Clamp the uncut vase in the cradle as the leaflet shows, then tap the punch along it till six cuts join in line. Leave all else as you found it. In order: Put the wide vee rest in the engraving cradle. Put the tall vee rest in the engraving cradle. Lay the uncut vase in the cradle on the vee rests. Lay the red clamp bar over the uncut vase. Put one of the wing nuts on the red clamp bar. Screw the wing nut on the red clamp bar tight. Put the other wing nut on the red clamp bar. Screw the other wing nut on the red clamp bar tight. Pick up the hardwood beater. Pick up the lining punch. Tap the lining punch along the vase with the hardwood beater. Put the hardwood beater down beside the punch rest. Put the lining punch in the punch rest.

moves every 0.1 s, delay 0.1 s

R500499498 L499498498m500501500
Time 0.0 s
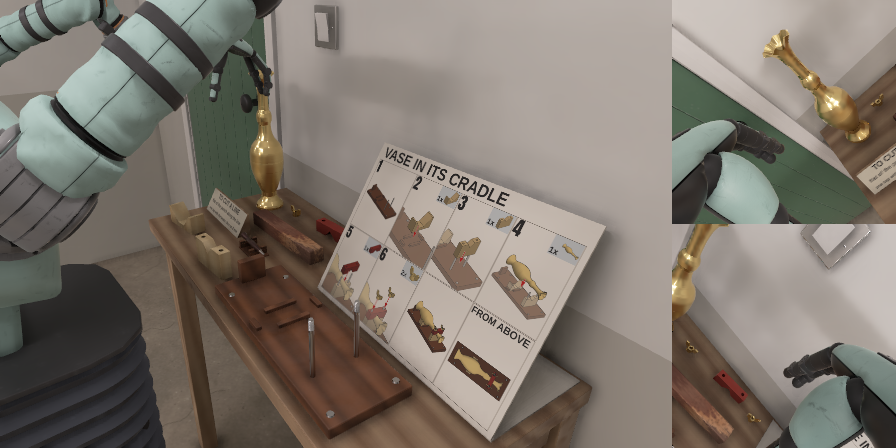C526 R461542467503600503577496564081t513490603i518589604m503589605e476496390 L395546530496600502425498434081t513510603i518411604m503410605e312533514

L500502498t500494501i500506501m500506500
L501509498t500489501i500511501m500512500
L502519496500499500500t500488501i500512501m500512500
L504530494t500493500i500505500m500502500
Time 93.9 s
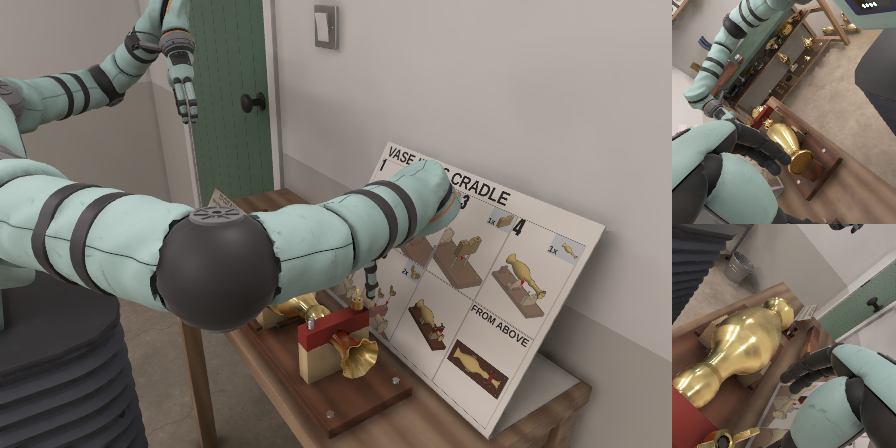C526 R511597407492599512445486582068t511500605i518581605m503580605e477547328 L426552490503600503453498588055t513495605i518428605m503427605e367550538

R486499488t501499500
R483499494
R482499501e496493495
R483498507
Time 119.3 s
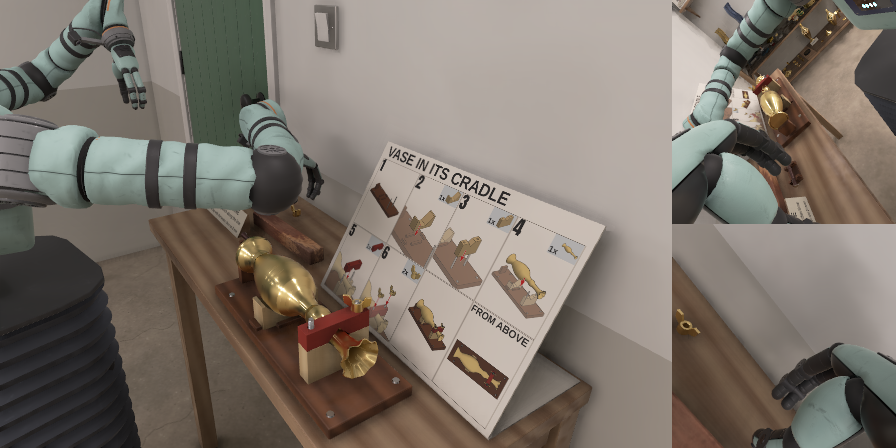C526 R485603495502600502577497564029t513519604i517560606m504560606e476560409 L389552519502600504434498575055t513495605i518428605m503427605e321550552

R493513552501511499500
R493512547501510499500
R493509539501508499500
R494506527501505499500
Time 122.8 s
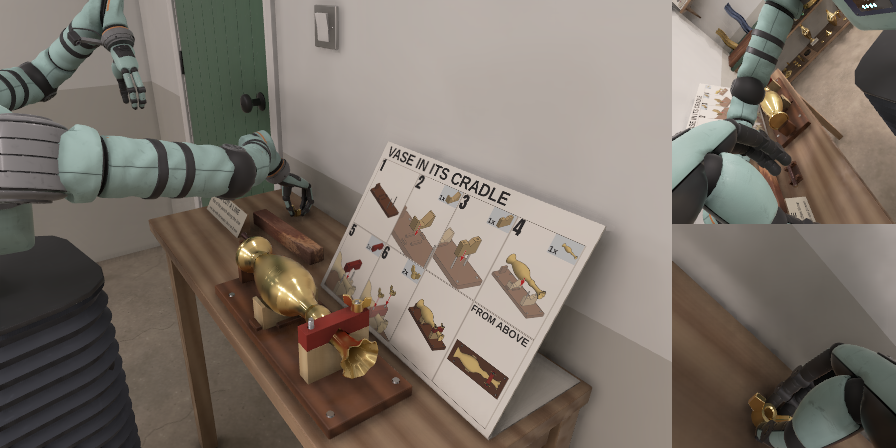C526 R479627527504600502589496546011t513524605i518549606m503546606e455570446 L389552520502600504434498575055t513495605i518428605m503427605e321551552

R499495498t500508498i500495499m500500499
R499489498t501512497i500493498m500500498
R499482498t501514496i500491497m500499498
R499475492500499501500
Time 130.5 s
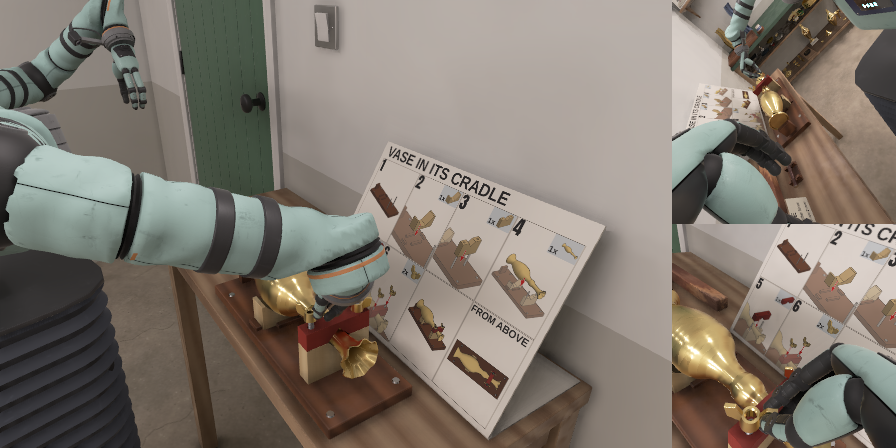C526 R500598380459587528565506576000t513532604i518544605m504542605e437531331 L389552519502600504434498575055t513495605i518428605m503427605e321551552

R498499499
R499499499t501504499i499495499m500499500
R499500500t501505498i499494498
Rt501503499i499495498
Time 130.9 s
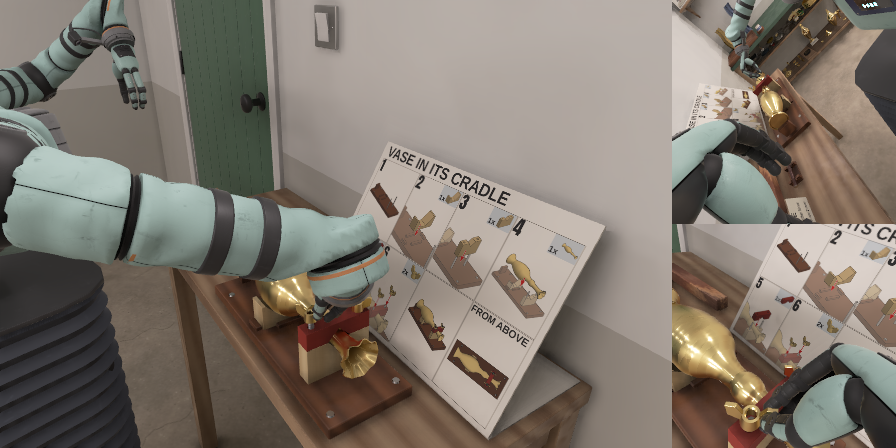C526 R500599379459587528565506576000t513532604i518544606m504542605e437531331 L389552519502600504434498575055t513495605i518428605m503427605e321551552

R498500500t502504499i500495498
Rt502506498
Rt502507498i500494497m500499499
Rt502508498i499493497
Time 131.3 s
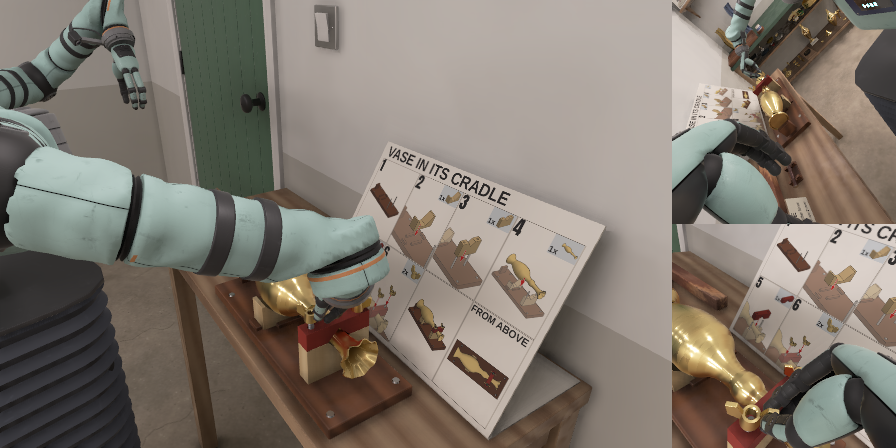C526 R500599379459587528565506576000t513532604i518543605m504541605e437531331 L389552519502600504434498575055t513495605i518428605m503427605e321551552

Rt502509497i499492496m500498499
R499499501
R500497501t502505498i499494497m500501500
Rt502502500i499495499
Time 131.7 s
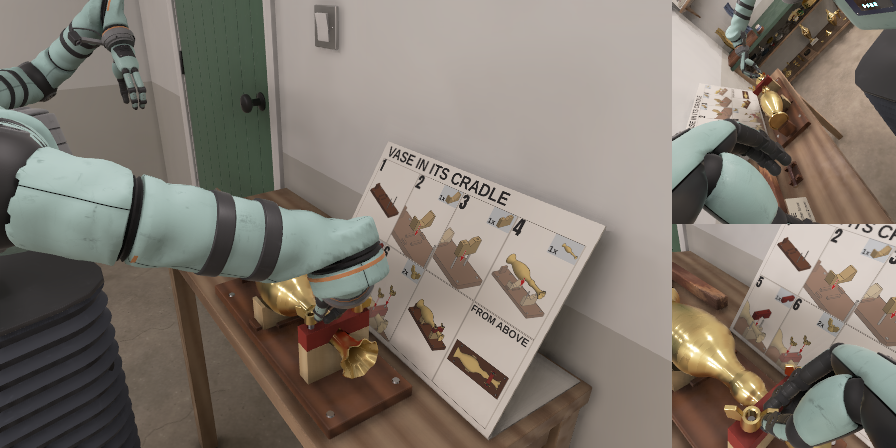C526 R500599380459587528565506576000t513533604i518543605m503540604e437531331 L389552519502600504434498575055t513495605i518428605m503427605e321551552

hold
Rm500501501
R498499500t502504499i500496498
hold
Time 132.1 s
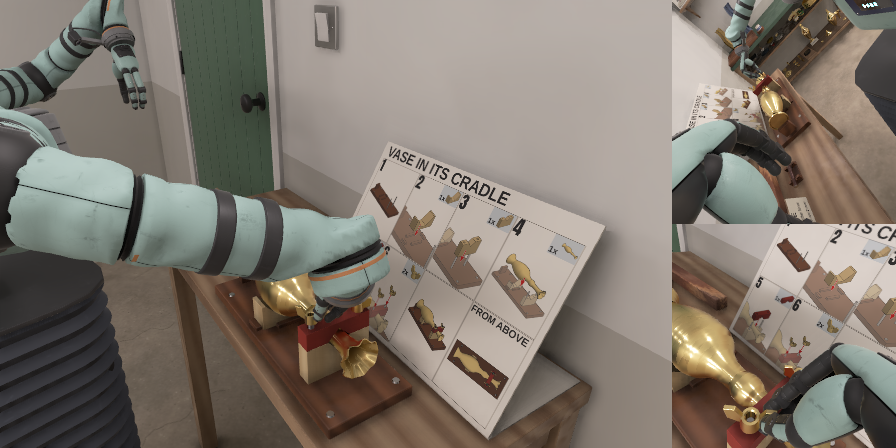C526 R500599380459587528565506576000t513531605i517543606m503542604e437531331 L389552519502600504434498575055t513495605i518428605m503427605e321551552

hold
R499498499
R500498499
hold
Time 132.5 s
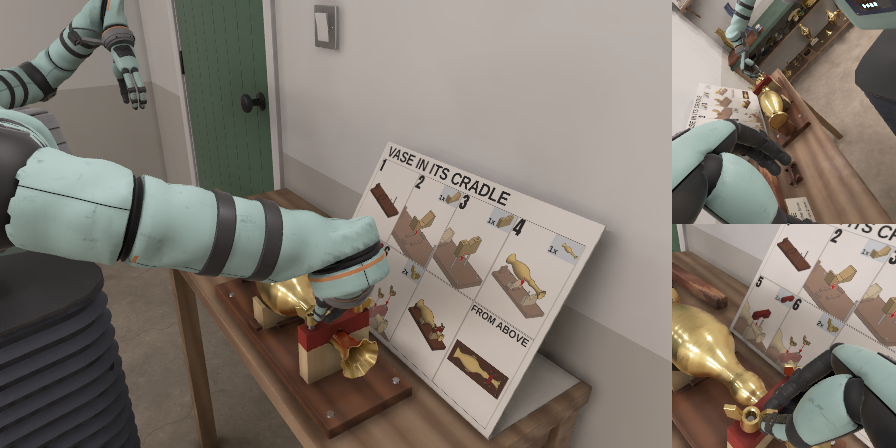C526 R500599379459587528565506576000t513531605i518544605m503542605e437531331 L389552519502600504434498575055t513495605i518428605m503427605e321551552

R499499501
hold
R498500500
hold
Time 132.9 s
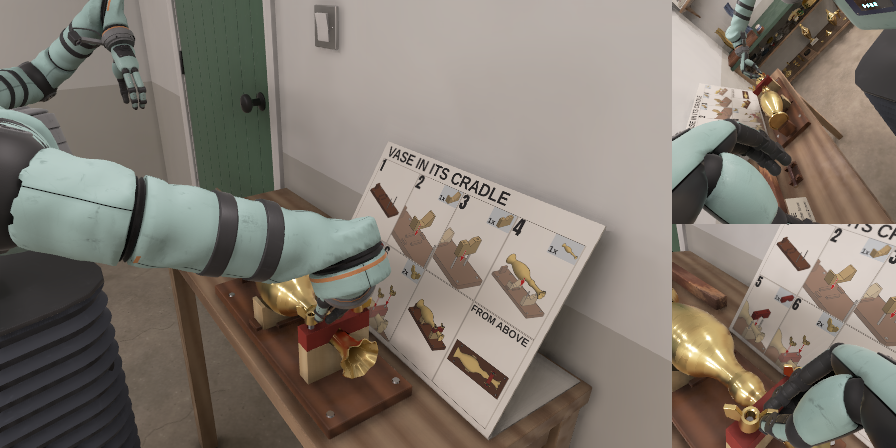C526 R500599380459587528565506576000t513531605i518543605m503542605e438532331 L389552519502600504434498575055t513495605i518428605m503427605e321551552

hold
hold
hold
R499500500
R498501500
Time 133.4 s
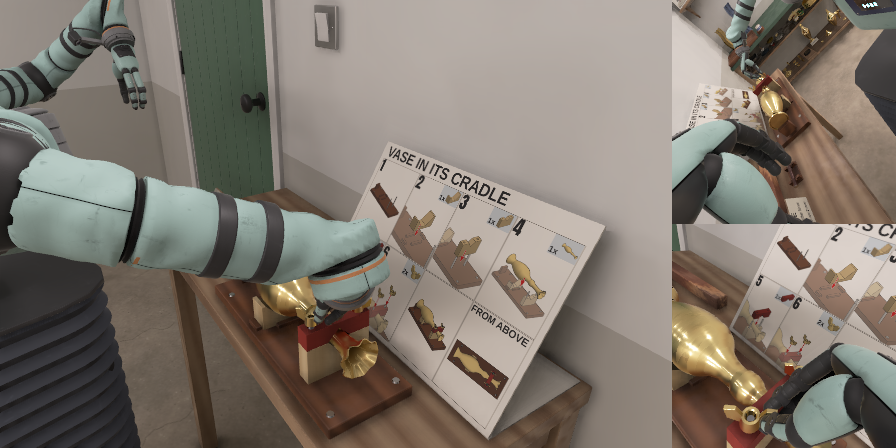C526 R500600379459587528565506576000t513531605i518543605m503542605e438532331 L389552519502600504434498575055t513495605i518428605m503427605e321551552

R498500501
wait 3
Rt501501500i500499500
Rt500499500i500501500m500501500
Rt500498500i500502500m500502500
Rt500498500i500502500m500503500
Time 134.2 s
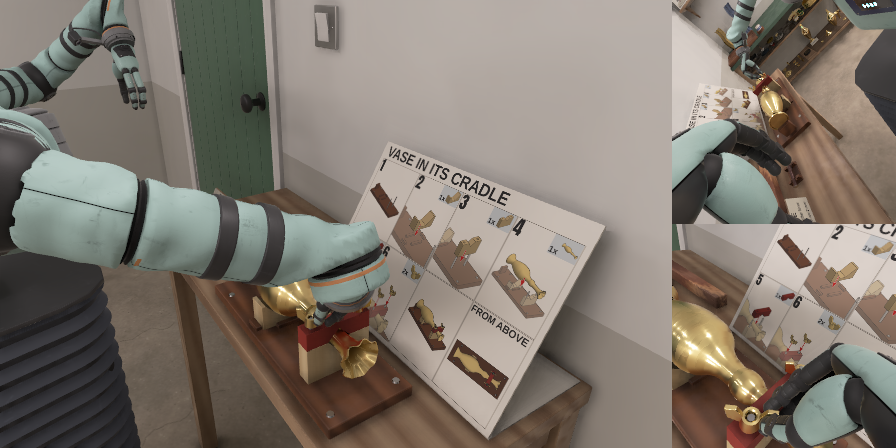C526 R500600380459587528565506576001t512530605i518544605m503542605e438532331 L389552519502600504434498575055t513495605i518428605m503427605e321551552

R499499500t500498500i500503500m500503500
Rt501495500i500507500m500508500
Rt501494499i500508500m500509500
Rt500497499
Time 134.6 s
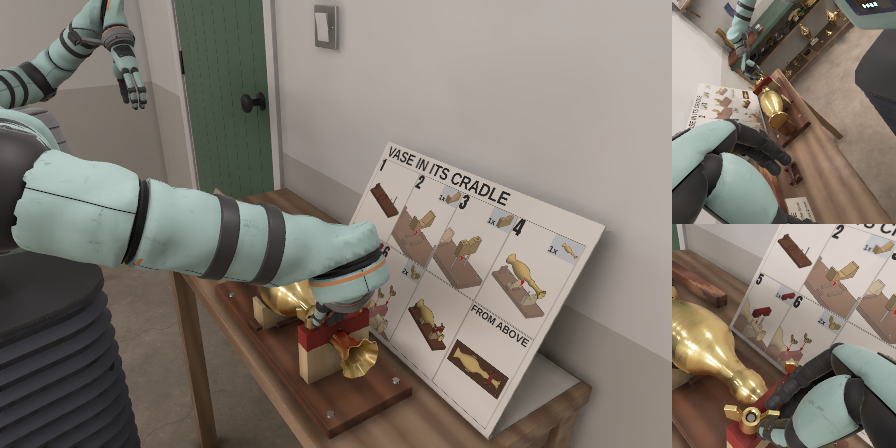C526 R500601380459587528565506576009t513526605i518548605m503548605e438532331 L389552519502600504434498575055t513495605i518428605m503427605e321551552

hold
Rt500501500
R498496500
R498493500
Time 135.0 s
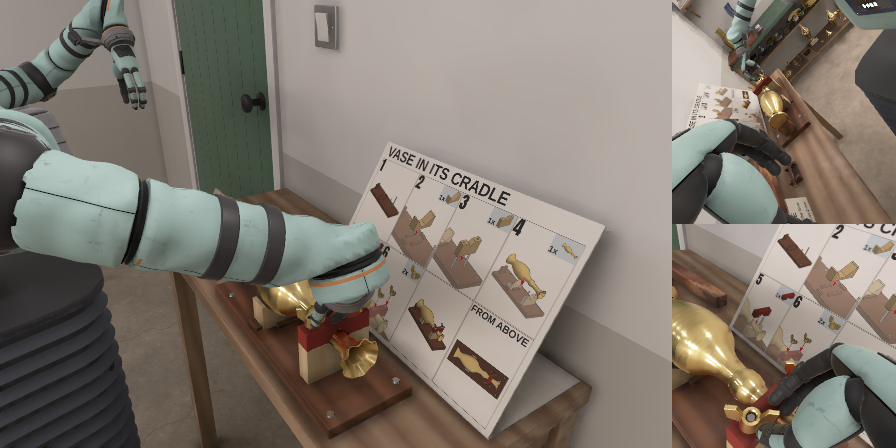C526 R500601380459587528565506576016t513524604i518553605m503553605e438532331 L389552519502600504434498575055t513495605i518428605m503427605e321551552

R498490500500499499500
R497488501500496497500
R495486504501489493500
R492485507501483489500e497506497
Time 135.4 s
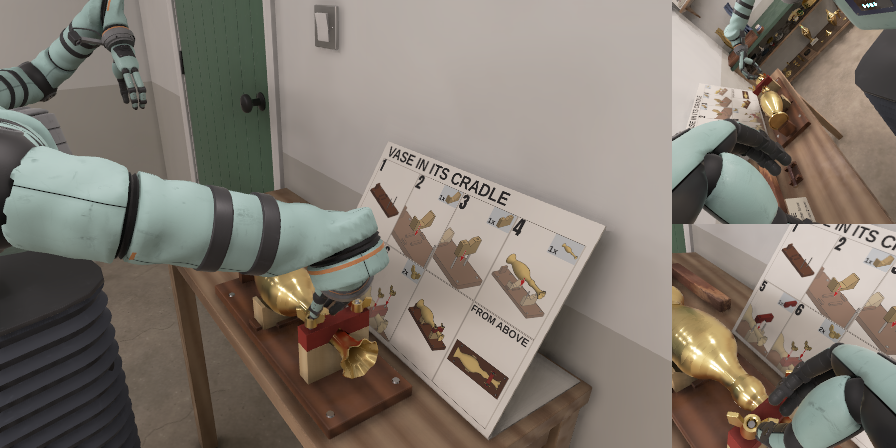C526 R499597380461588526561504579016t513525604i518553605m503553605e437531330 L389552519502600504434498575055t513495605i518428605m503427605e321551552

R490486509502479485500e496509496
R489487509502476483500e497508497
R488490509502474483500
R488492509502474483500
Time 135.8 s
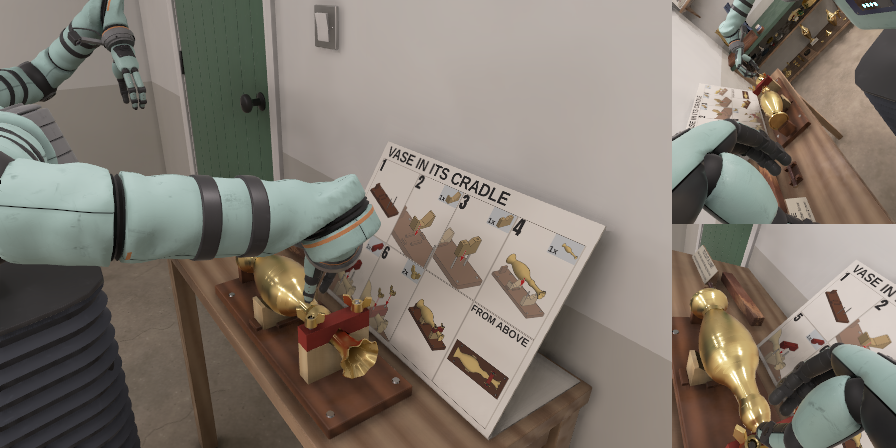C526 R497591385475595517531491595016t513525604i518553605m503553605e434534329 L389552519502600504434498575055t513495605i518428605m503427605e321551552

R489494509502476483500
R490496508502478484500
R492498506502483488500
R494499503501489493500
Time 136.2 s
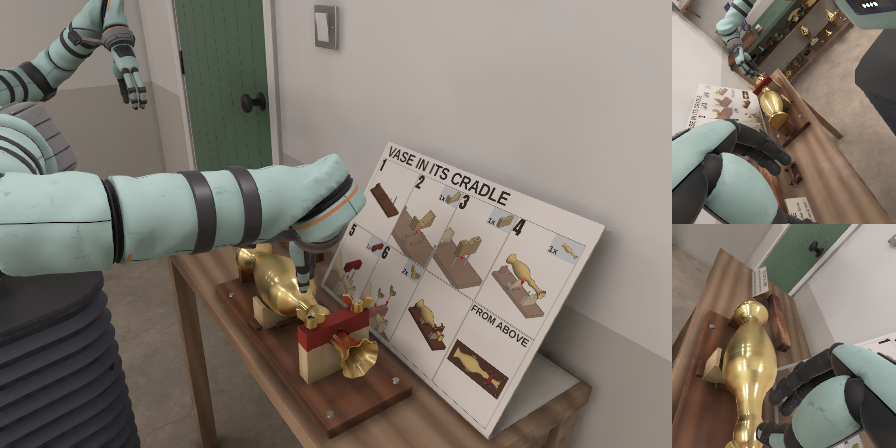C526 R494588391494599514493485599016t513525604i518553605m503553605e433538327 L389552519502600504434498575055t513495605i518428605m503427605e321551552

R496498501500494497500
R498498500
hold
hold
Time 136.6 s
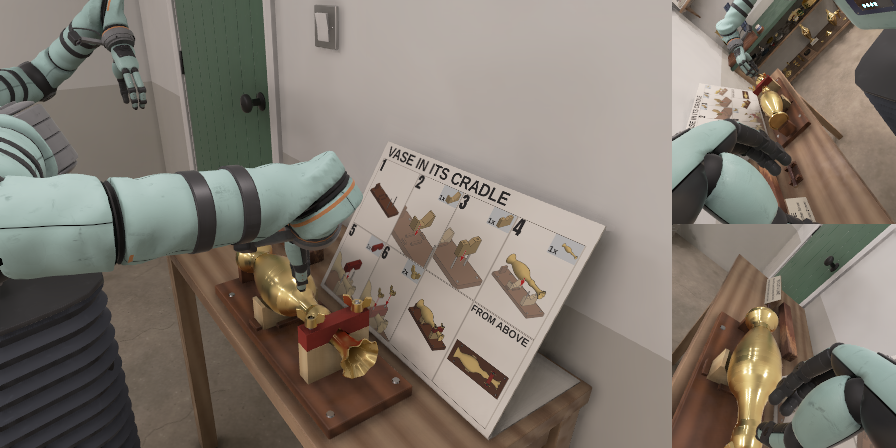C526 R493588392498599514484486598016t513525604i518553605m503553605e433538327 L389552519502600504434498575055t513495605i518428605m503427605e321551552

R499500499500501500500t500494500i500507500m500507500
R499503499t500488500i500512500m500512500
R499505499t500483500i500517500m500515500
R499506499t500481500i500518500m500517500
R498508500t500483500i500517500m500517500
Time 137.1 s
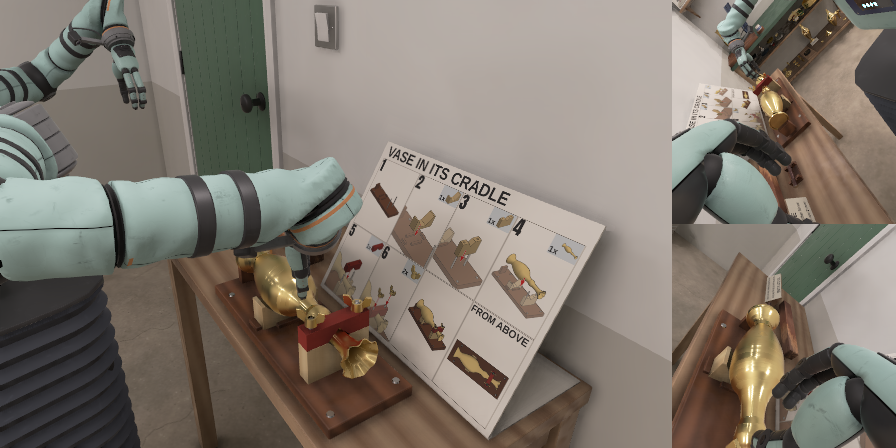C526 R493590391498599514485486598036t513515604i518564605m503564605e433539327 L389552519502600504434498575055t513495605i518428605m503427605e321551552

R498509500t500488500e501506500
R499509500
R499508500
R499505500
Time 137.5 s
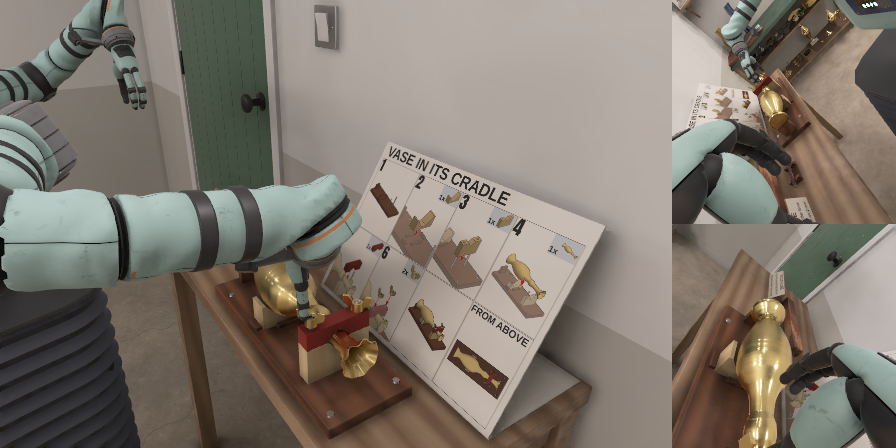C526 R493594391497599514485486598069t513499604i518580605m503580605e433541327 L389552519502600504434498575055t513495605i518428605m503427605e321551552

R498502501
R494500506
R490499511
R493498514
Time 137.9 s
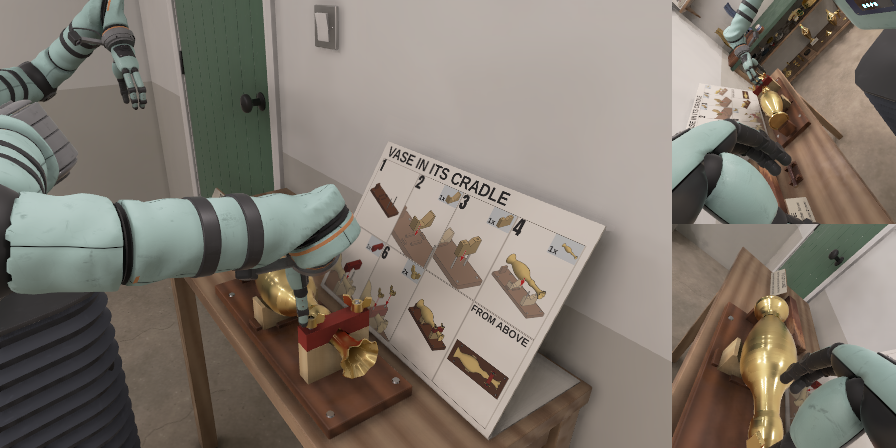C526 R493597393498599514485486598070t513498604i518581605m503580605e434541328 L389552519502600504434498575055t513495605i518428605m503427605e321551552

R498497516
R504497515
R510498513t499505501
R514499508
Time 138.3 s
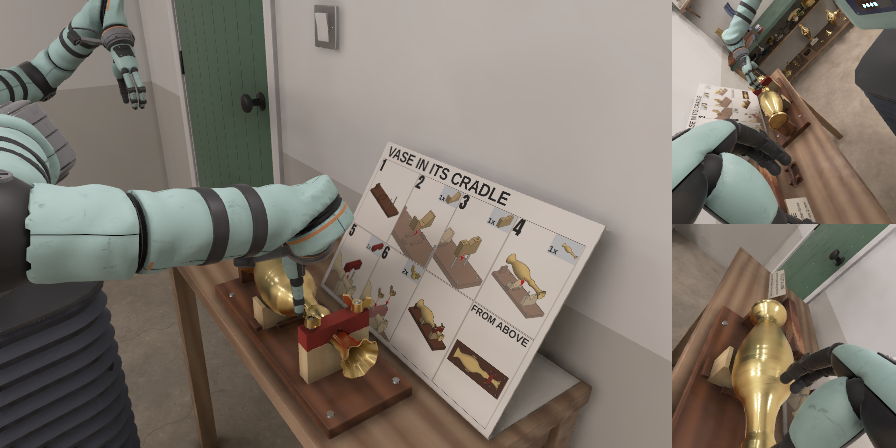C526 R492596399497599514485486598074t514494604i518581605m503580605e437539329 L389552519502600504434498575055t513495605i518428605m503427605e321551552

R515499501t497505501
R514499494t497504500
R512499489t496502500
R507499485
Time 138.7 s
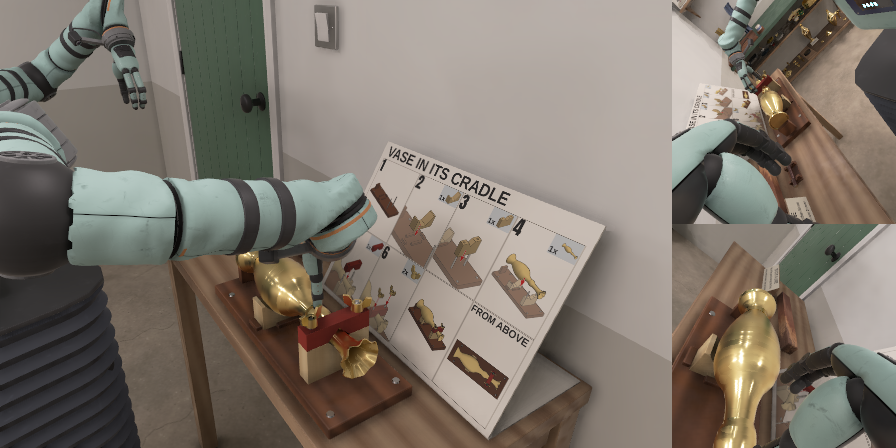C526 R499597400497599514485486598067t514501605i518581605m503581605e442538332 L389552519502600504434498575055t513495605i518428605m503427605e321551552

R500499483t497497499
R494498483t498495499
R489498486e487507492
R485498492t501494499
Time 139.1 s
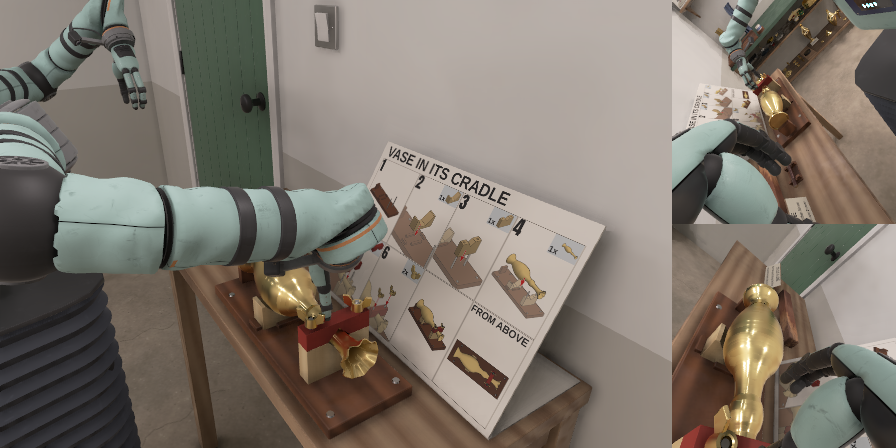C526 R500597393498599514485486598065t510503605i518581605m503581605e440539331 L389552519502600504434498575055t513495605i518428605m503427605e321551552

R482497498t502494499
R482497504t504494499
R484498509t506496500
R488499514t507499501
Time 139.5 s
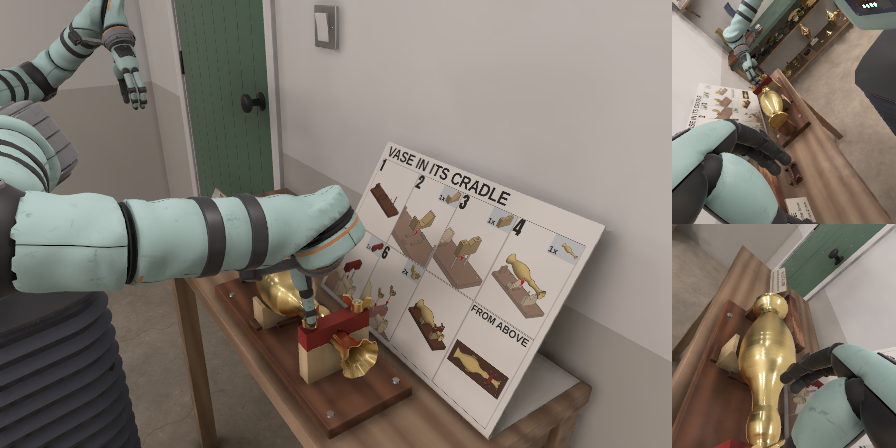C526 R494597392498599514485486598072t507496603i518581605m503581605e434541328 L389552519502600504434498575055t513495605i518428605m503427605e321551552

R494499517t508501501
R501499517t506503501
R508499515t503506501
R513498510t500507501
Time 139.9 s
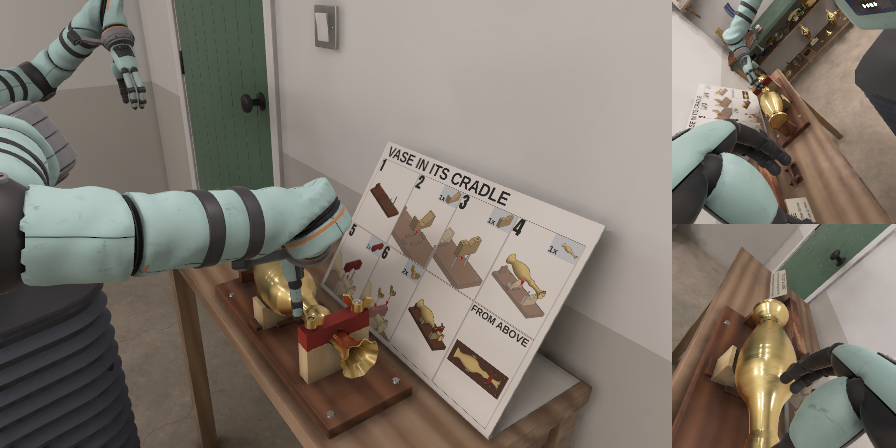C526 R491597398498599514485486598076t516492603i518581605m503581605e436539329 L389552519502600504434498575055t513495605i518428605m503427605e321551552

R515498505t498507501
R515498497t496506501
R514497491t495504501
R509498487t494502501
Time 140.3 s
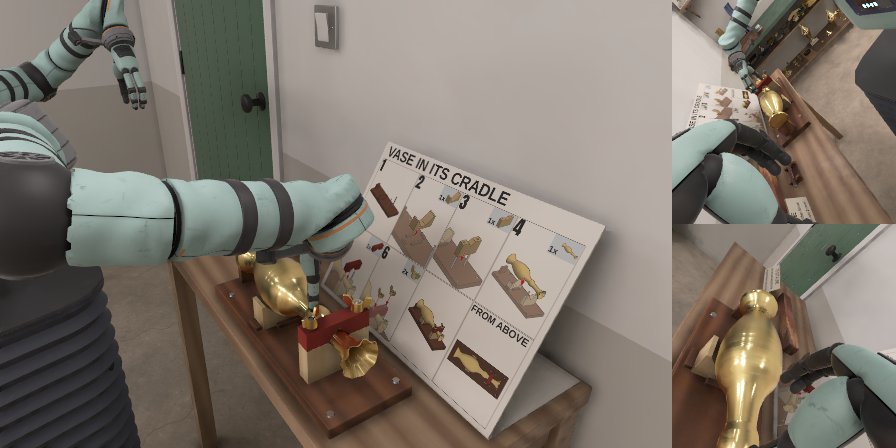C526 R498597400497599514485486598069t518499605i518581605m503581605e442538332 L389552519502600504434498575055t513495605i518428605m503427605e321551552

R503499484t494500500
R497499483t495497500e492508494
R491499484t496496499e488508492
R486498488t497494499
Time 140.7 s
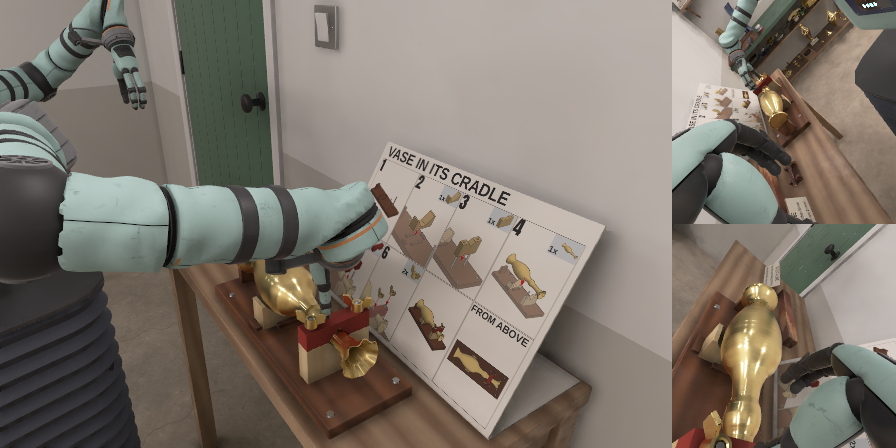C526 R500597394498599514485486598064t512504606i518581605m503581605e440539331 L389552519502600504434498575055t513495605i518428605m503427605e321551552

R483498494t500493498
R482498501t502493499
R483498507t505494499
R487498512t507496500
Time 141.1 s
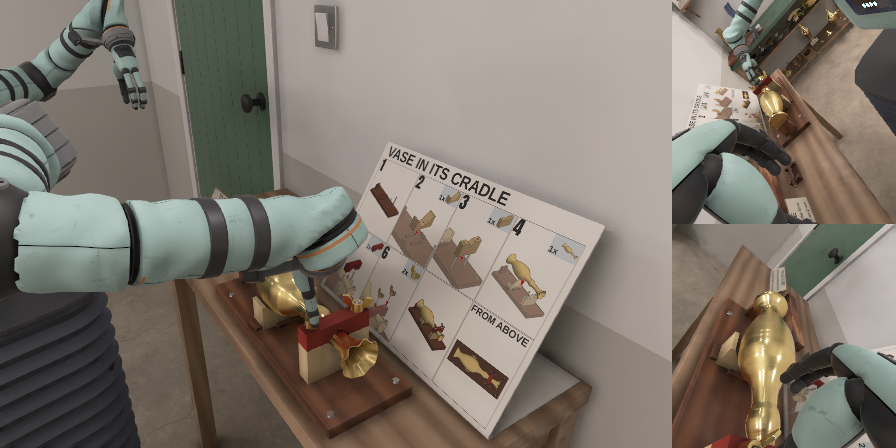C526 R494597391498599514485486598070t506499604i518581605m503581605e434541328 L389552519502600504434498575055t513495605i518428605m503427605e321551552

R491498516t508499500
R498498517t509503501
R505498517t506505501
R511498514t503506501
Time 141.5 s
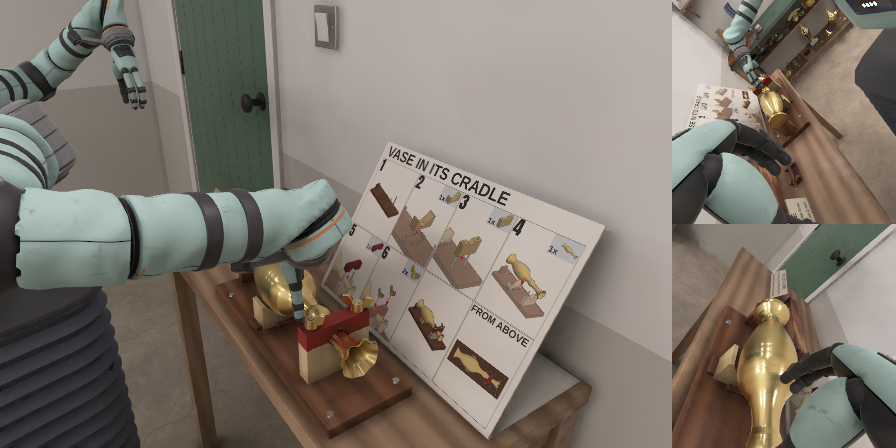C526 R491597397498599514485486598076t514492603i518581605m503581605e435540328 L389552519502600504434498575055t513495605i518428605m503427605e321551552

R514499508t499506501
R515499501t497505501
R515498494t495504501
R511499488t494502501
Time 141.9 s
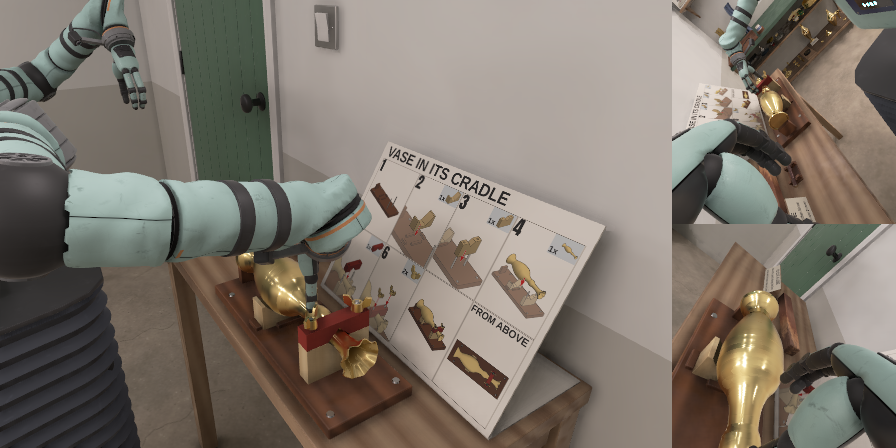C526 R497597401497599514485486598070t518498604i518581605m503581605e442538332 L389552519502600504434498575055t513495605i518428605m503427605e321551552

R506499484t494500500
R500499483t494499500
R494499484t495497499e491507494
R489499487500500500500t497495499
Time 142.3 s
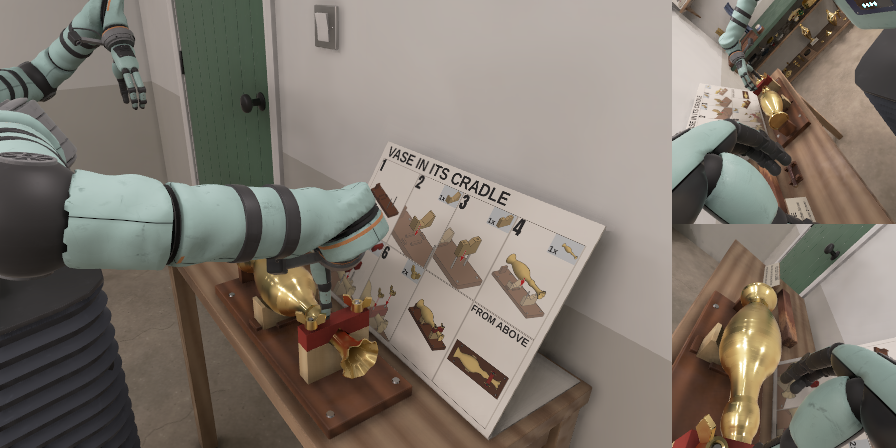C526 R501597395497599514485485598065t513503605i518581605m503581605e441538332 L389552519502600504434498575055t513495605i518428605m503427605e321551552

R484499491t499494499
R482500497t501494499
R482499503t504494499
R484498509t506496499
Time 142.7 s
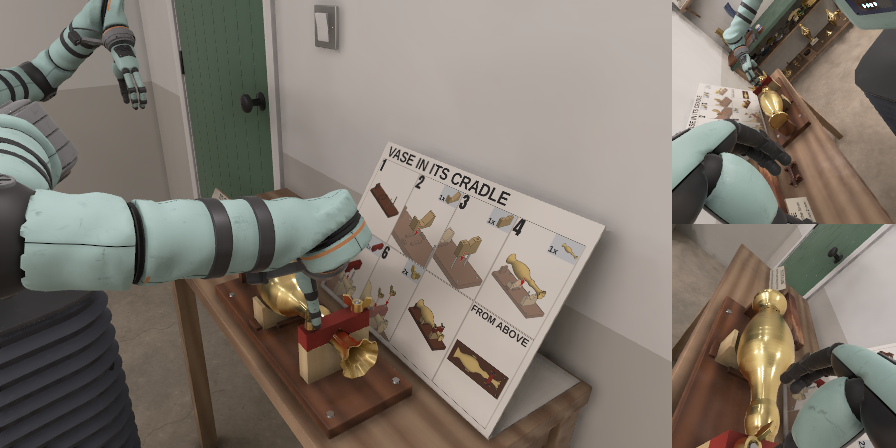C526 R495598391498599514485486598069t507499604i518581605m503581605e435541328 L389552519502600504434498575055t513495605i518428605m503427605e321551552

R488498515t508498500
R495498518t508501501
R502498518t506503501
R508498516t503505501
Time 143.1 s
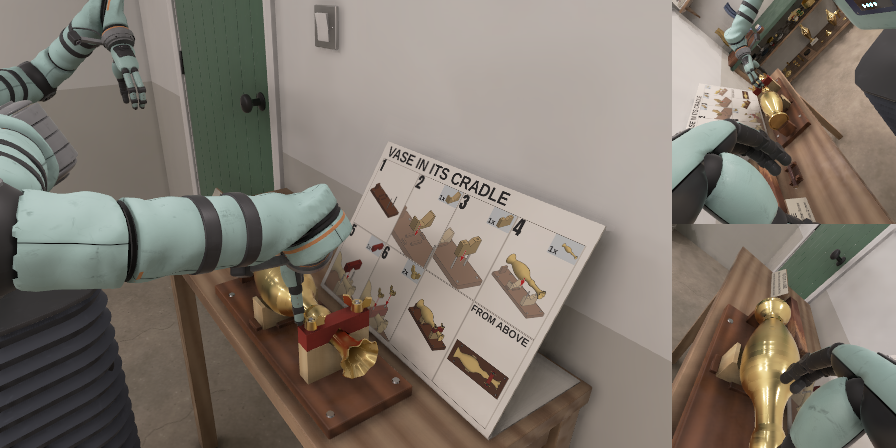C526 R491598396497599514485486598076t513493603i518581605m503581605e435540328 L389552519502600504434498575055t513495605i518428605m503427605e321551552

R513498511t501506501
R515498503t498506501
R515498497t496505501
R513498491t495504501
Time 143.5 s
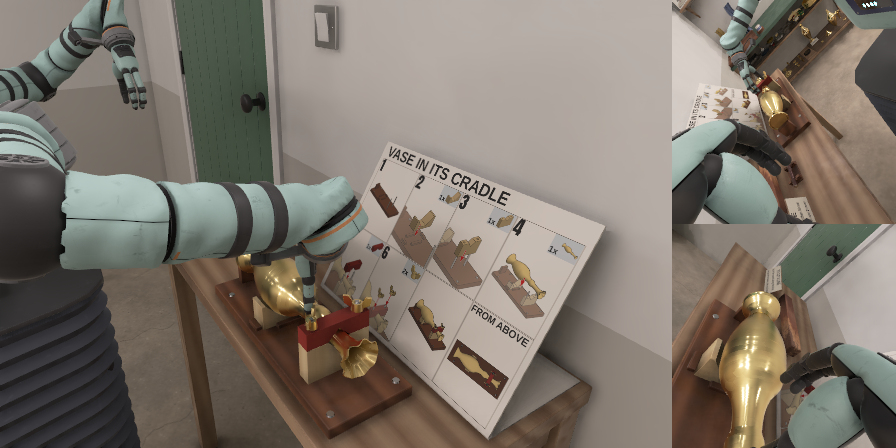C526 R496598401497599514485486598071t518497604i518581605m503581605e441538332 L389552519502600504434498575055t513495605i518428605m503427605e321551552

R509498486t494502500e502504501
R503499483t494500500
R498500483t495498499
R491500485t496496499
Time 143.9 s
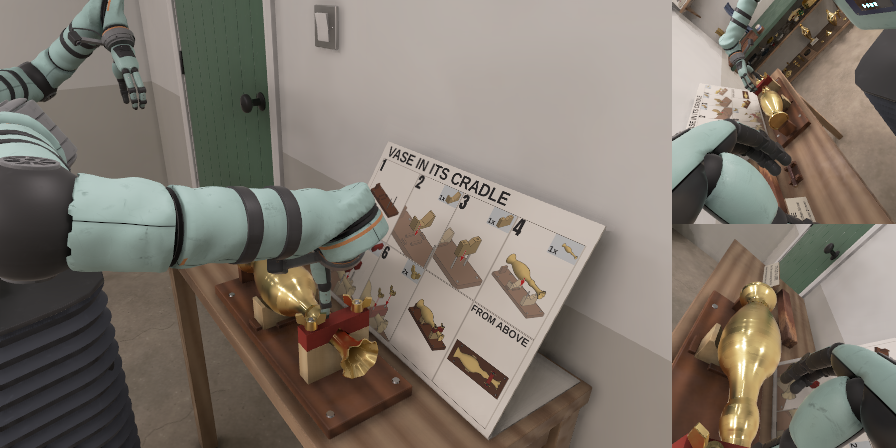C526 R501598396497599515485485598065t514503605i518581605m503581605e442539332 L389552519502600504434498575055t513495605i518428605m503427605e321551552

R486498489t498494499
R482498495t500494499
R481498501t503494499
R483498507t505495500
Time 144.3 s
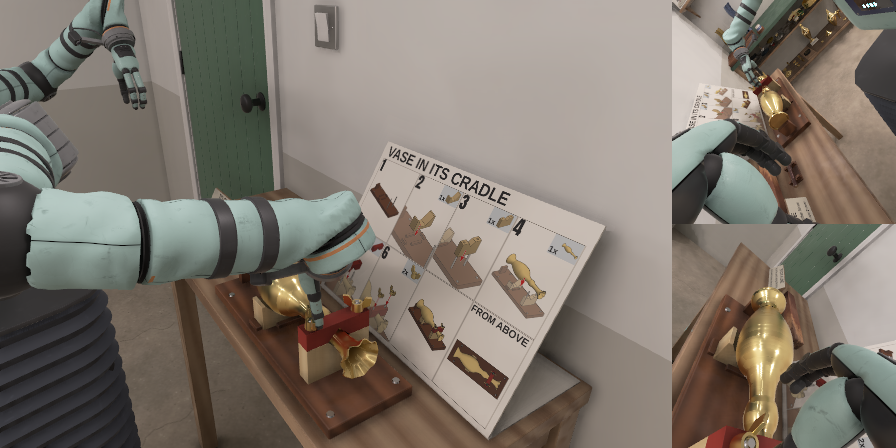C526 R496598391498599514485485598068t507500604i518581605m503581605e436541329 L389552519502600504434498575055t513495605i518428605m503427605e321551552

R487498513t507497500
R492498516t508500501
R497498517t508504501
R499498512t505506501
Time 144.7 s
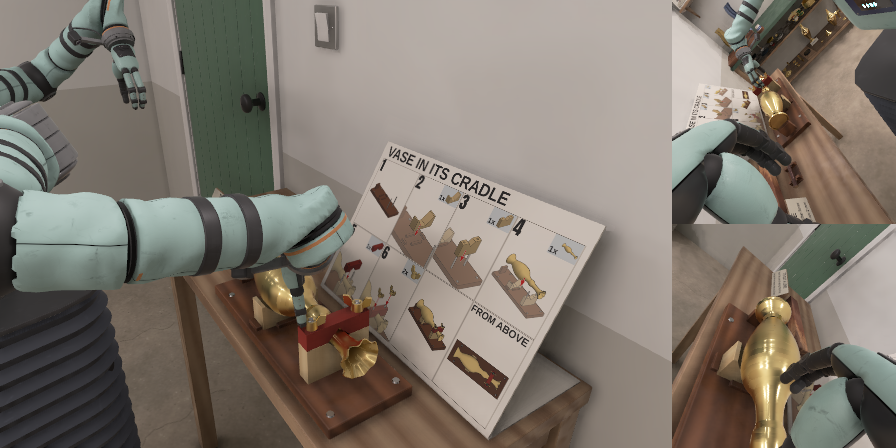C526 R491598395498599514485486598076t511492603i518581605m503581605e434540328 L389552519502600504434498575055t513495605i518428605m503427605e321551552

Rt502507501
Rt500506501
Rt498505501
R499498499
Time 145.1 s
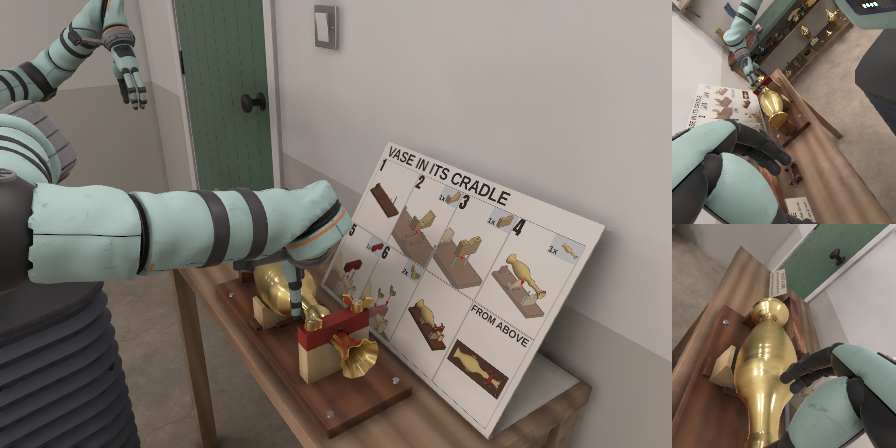C526 R491598398497599514485486598072t517496604i518581605m503581605e436540329 L389552519502600504434498575055t513495605i518428605m503427605e321551552

R498497495t496504501
R498496490
R499491489t496501500
R500484491t497499500
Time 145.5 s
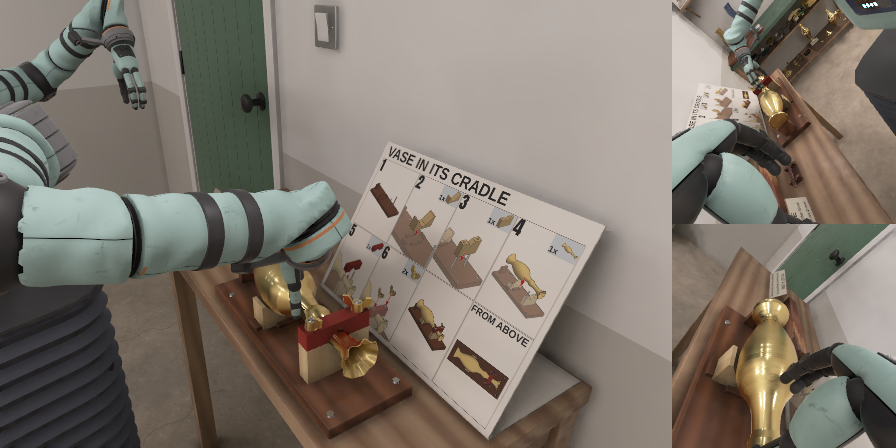C526 R491597396497599514485485598068t514501605i518581605m503581605e434540328 L389552519502600504434498575055t513495605i518428605m503427605e321551552

R505479492t499498499
R510479491t500497499e504499502
R511486491
R510493492
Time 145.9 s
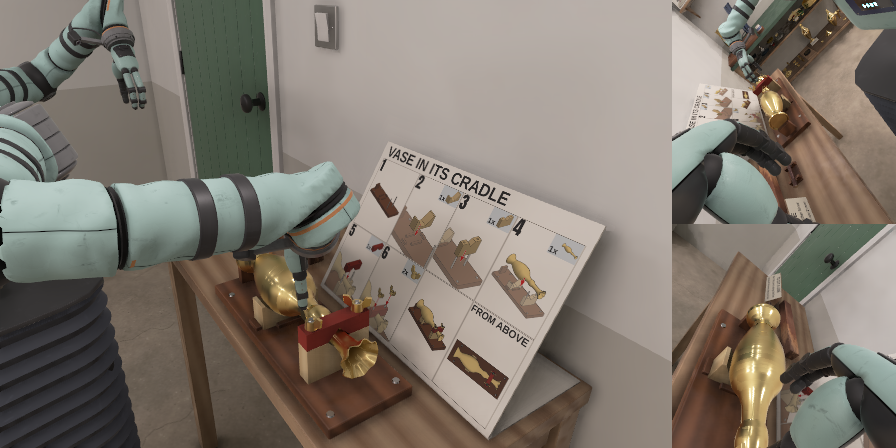C526 R494590392498599514485485598069t512499604i518581605m503581605e433539328 L389552519502600504434498575055t513495605i518428605m503427605e321551552

R506497495
hold
R499498500
hold
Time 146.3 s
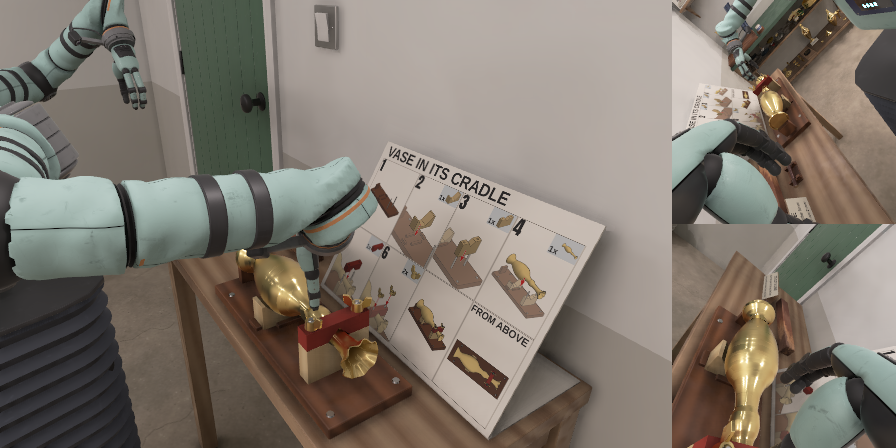C526 R497589390497599514485485598070t512498604i518581605m503581605e435539328 L389552519502600504434498575055t513495605i518428605m503427605e321551552

R498498500500501500500t500505500i500497500m500497500
R498499499500506500500t500511500i500491500m500491500
R499500498499514500500t500514500i500488500m500487500
R499502496497524501500t500513500i500488500m500488500
R498504495496533501500t500512500i500488500m500488500
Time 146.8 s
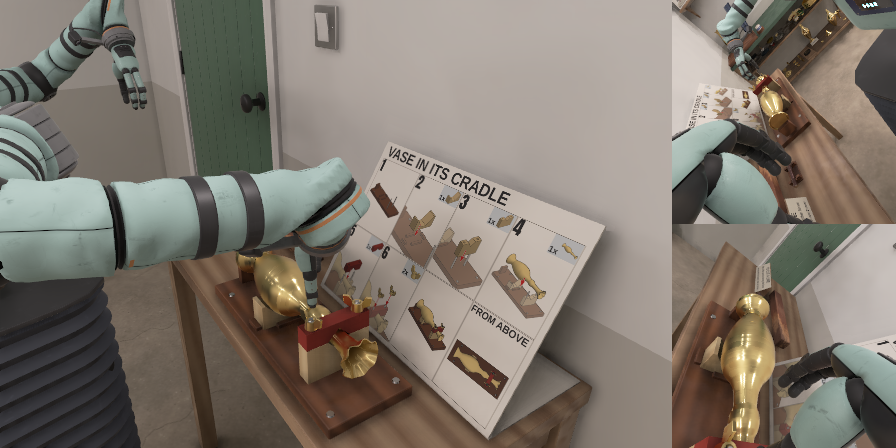C526 R497589389499599514496486599054t513506604i518573605m503573605e432539327 L389552519502600504434498575055t513495605i518428605m503427605e321551552

R498504495496538501500t500503500i500498500m500499500e477487493
R499505494496540501500t501512498i500493499m500497499e482473499
R499507495496534500500t500501500i500496500m500497500e492462506
R499509497497526500500t500502500e500467509
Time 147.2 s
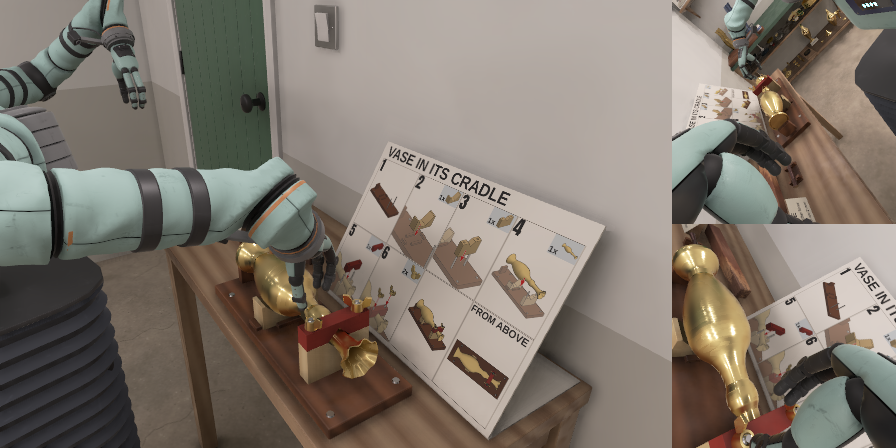C526 R496592384502600507549493587036t513516604i518564605m503565605e423531325 L389552519502600504434498575055t513495605i518428605m503427605e321551552

R499511498499515500500m500496501
R498513499500506500500t501509499i500494499m500498500
R499511499t500500501i500499500m500499500
R499506499i500501500
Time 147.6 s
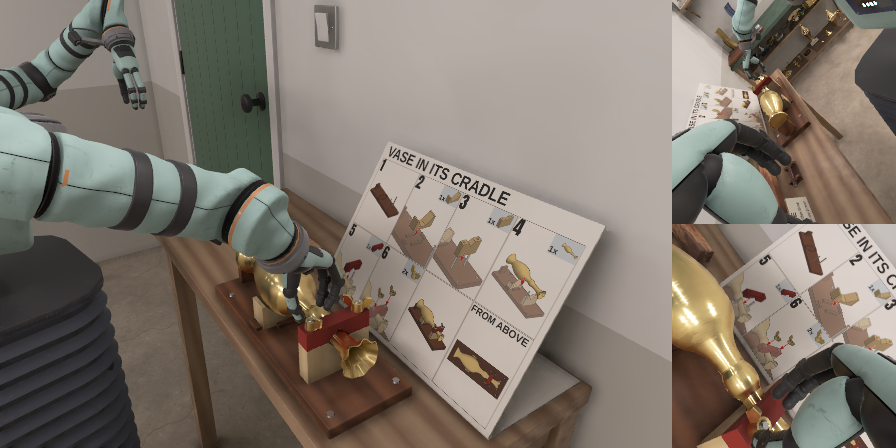C526 R496597382503600504570495571028t513519604i518559605m503560605e424522328 L389552519502600504434498575055t513495605i518428605m503427605e321551552

R499502499499500500500
Rt500498500
hold
hold
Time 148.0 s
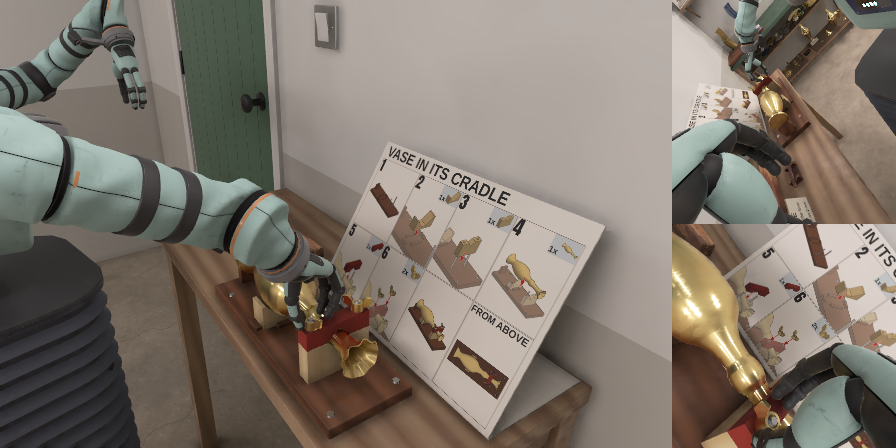C526 R496599382503600503570496571029t513519605i518560605m503560605e425522328 L389552519502600504434498575055t513495605i518428605m503427605e321551552

Rt500504500i500497500m500498500
Rt500505500i500495500m500495500
Rt500505500
Rt500505500i500495500m500495500
Rt500504500i500495500m500495500
